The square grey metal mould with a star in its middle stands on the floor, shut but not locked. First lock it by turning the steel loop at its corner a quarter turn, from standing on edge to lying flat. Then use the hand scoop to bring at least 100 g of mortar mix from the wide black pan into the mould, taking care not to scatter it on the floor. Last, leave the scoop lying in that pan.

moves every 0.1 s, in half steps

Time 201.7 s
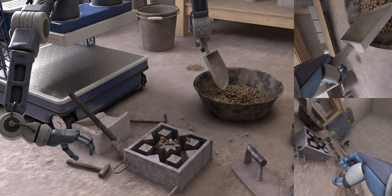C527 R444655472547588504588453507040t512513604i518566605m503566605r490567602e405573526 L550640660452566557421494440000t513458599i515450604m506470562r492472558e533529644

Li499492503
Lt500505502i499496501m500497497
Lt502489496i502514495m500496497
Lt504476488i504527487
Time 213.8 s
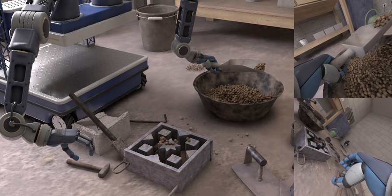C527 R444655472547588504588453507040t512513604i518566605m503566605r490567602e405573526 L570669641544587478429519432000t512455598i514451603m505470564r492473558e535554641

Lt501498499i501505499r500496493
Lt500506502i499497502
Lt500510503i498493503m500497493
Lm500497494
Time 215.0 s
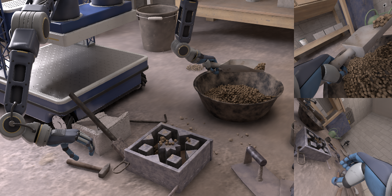C527 R444655472547588504588453507040t512513604i518566605m503566605r490567602e405573526 L570669641544587478429519432000t513457599i514450603m505470563r493473558e535554641

Li500493503
Lt500505502i500497501m500496495
Lt502488495i502515494m500496496r499495495
Lt504476488i504527487
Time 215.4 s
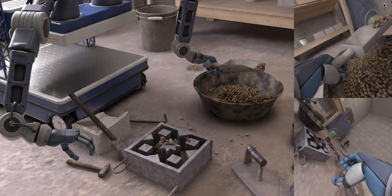C527 R444655472547588504588453507040t512513604i518566605m503566605r490567602e405573526 L570669641544587478429519432000t513462601i514447605m505470563r493473558e535554641

Lt504475486i505527486m500497495r500496494
Lt502484491i503518491m500497493r500496493
Lt501493496i502510496
Lt500502500i501502500
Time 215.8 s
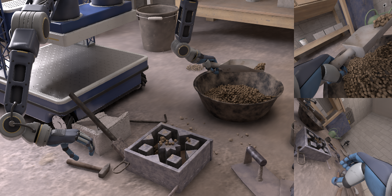C527 R444655472547588504588453507040t512513604i518566605m503566605r490567602e405573526 L570669641544587478429519432000t514455599i513450603m505470563r492473558e535554641

Lt499510503i500494503
Lt499509503i499493503r500496493
Li499496501m500496495r500496494
Lt501490496i502513495m500496496
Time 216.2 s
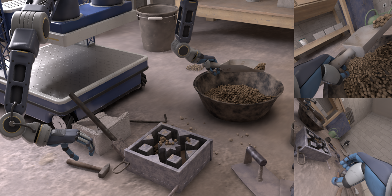C527 R444655472547588504588453507040t512513604i518566605m503566605r490567602e405573526 L570669641544587478429519432000t513465601i513443606m505471563r493473557e535554641

Lt503476488i504527487
Lt504474485i505528485m500496495
Lt503483491i503518491m500497493r500496493
Lt501493496i501511496
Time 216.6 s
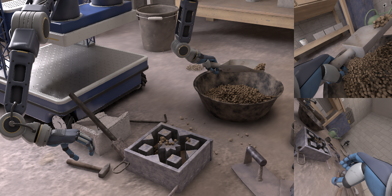C527 R444655472547588504588453507040t512513604i518566605m503566605r490567602e405573526 L570669641544587478429519432000t513456598i513451603m505470563r493473558e535554641

Lt500501500i501502500
Lt499509503i500494503
Lt499509503i499493503
L496496500499508498500i499496501m500496495r499496494
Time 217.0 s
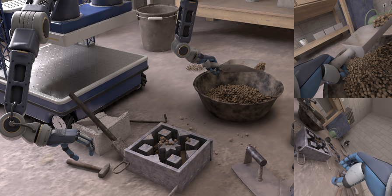C527 R444655472547588504588453507040t512513604i518566605m503566605r490567602e405573526 L570669641544587478429519432000t513463601i513444606m505471562r493473557e535554641

L491498500498516497500t501494498i501509497m500495496r499495495
L486498499496526498500t503480490i504523490
L484498496496534498500t504473485i505529485m500496495r500496494
L483496491498538497500t503481489i503521489m500497494r500496493
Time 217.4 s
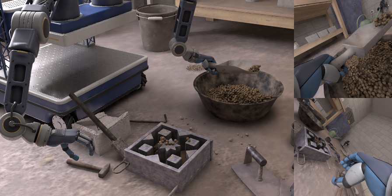C527 R444655472547588504588453507040t512513604i518566605m503566605r490567602e405573526 L568669641539587470418518446000t513456598i517451603m505470564r492473558e535554643

L486498487497540495500t502491495i500513495
L490498483495540496500t501499499i500505499
L494498478496540498500t500507502i500497502m500497493
L498496471498540497500t499510503i498493502
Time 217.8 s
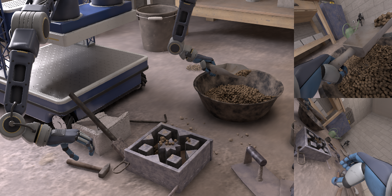C527 R444655472547588504588453507040t512513604i518566605m503566605r490567602e405573526 L565669637530586459406520472000t513458599i514449604m505471563r492473558e536556643

L499496466496538498500m500496495
L499496462496538498500t501496499i501507498m500496496r500495494
L501496458496540498500t503481491i504522491m500496496
L502496451496540498500t504473485i505529485m500496495r500496494
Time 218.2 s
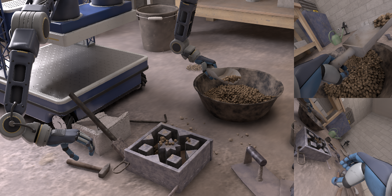C527 R444655472547588504588453507040t512513604i518566605m503566605r490567602e405573526 L565669628518585451402521500000t513458599i517451604m505470563r492473558e535556642

L503496445496538498500t503481489i501521489m500497494r500496493
L505496440496538498500t502491495i498511495m500497493
L503494434496540498500t502499499i500503499
L502494427496540498500t501506502i499495502
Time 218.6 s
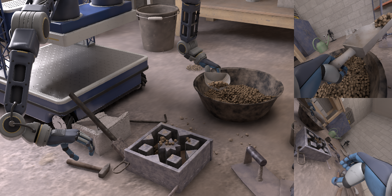C527 R444655472547588504588453507040t512513604i518566605m503566605r490567602e405573526 L565669615504584447407522528000t512456598i516452603m505471563r492473557e534557638

L502494423496538498500t500510503i498491503
L501494417496538498500m501496495
L498492411495540499500t500502501i499500500m500496496r499495495
L495492406496540500500t502486495i502517494m500495496
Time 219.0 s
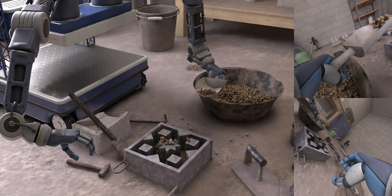C527 R444655472547588504588453507040t512513604i518566605m503566605r490567602e405573526 L565668597490584446419524553000t512465601i514443606m506470563r493473558e531558632

L493492403497538499500t504474487i504528486m500496495
L489492396496538498500t504476486i504526486m500497494r500496493e477522460
L488492394496538498500t502485492i502517492m500497493r500496493e473530458
L486490400499536498500t502494497i502509497e472528459
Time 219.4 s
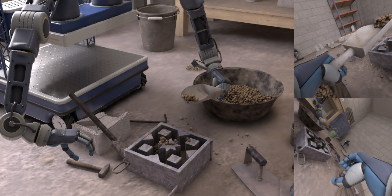C527 R444655472547588504588453507040t512513604i518566605m503566605r490567602e405573526 L562668575476584451438526574000t512456598i514451603m505470563r492473558e527563624

L489486412501530495500t501502501i501500501m500497493r500496493
L494480441508520486500t500510503i500492503
L502472476516510479500i499493502m500497494
L506466494519504473500t499506502i499496501m500496495r500496494
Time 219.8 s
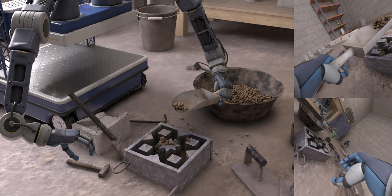C527 R444655472547588504588453507040t512513604i518566605m503566605r490567602e405573526 L561664562478590462454525585000t513463601i514444606m505471563r492473557e522561616

L505466501523502471500t501493498i501510497m500495496r500495495
L500466500523500471500t503479490i503523490
L496466498523500471500t504472485i504529485m500496495r500496494
L490466494523500471500t503480489i502521489m500497494
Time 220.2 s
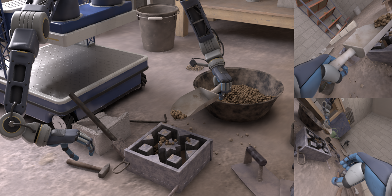C527 R444655472547588504588453507040t512513604i518566605m503566605r490567602e405573526 L562658563499598478459519589000t513456598i517452603m505470564r492472558e516548607

L487466489523500471500t502490495i500512495m500497493
L483466487523500471500t502499499i501505499r500496493
L480462486523500471500t500506502i499497502e420468440
L477452483523500471500t499510503i497492503m500497493
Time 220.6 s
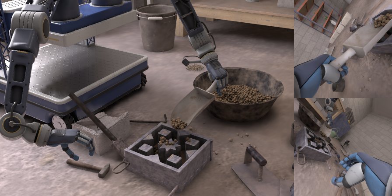C527 R444655472547588504588453507040t512513604i518566605m503566605r490567602e405573526 L560651561521598496463512592000t513458599i516449604m505470563r492473558e501539595

L475442484523500468500i498494502m500497494
L472438484523500468500t500502501i500501500m500496496r500496494
L468440481523500471500t502486494i502517493r499495495
L466444476523500471500t504474486i504528486r499496494
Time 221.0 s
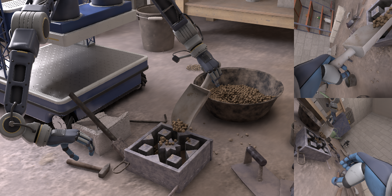C527 R444655472547588504588453507040t512513604i518566605m503566605r490567602e405573526 L555641558541591511465505594000t512464602i514445606m505470563r493473558e478534584

L463450475523500471500t504475486i504526486m500497494r500496493
L464458477520500475500t503485491i503517492m500497493r500496493
L471468482516498479500t502493496i503509497
L484480488507498489500t501501500i501501500r500496493
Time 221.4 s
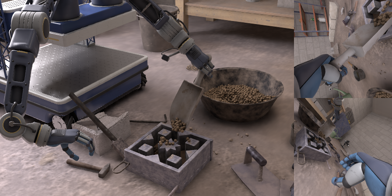C527 R444655472547588504588453507040t512513604i518566605m503566605r490567602e405573526 L548630553560576525465496594000t513457599i513451603m505470563r492473558e455537578

L493492495502500496500t500509503i500492503
Lm500497494
Li499496501m500496495r500496494
Lt501493498i501510497m500495496r499495495
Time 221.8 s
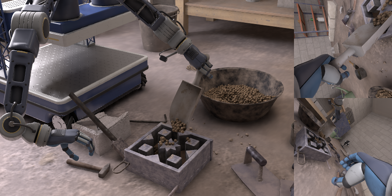C527 R444655472547588504588453507040t512513604i518566605m503566605r490567602e405573526 L547630552561574527465495593000t513465602i513443606m506471563r493473557e452538578

Lt503479490i504523490
Lt504473485i505529485m500496495r500496494
Lt503480488i502522488m500497494r500496493
Lt502490495i498512495
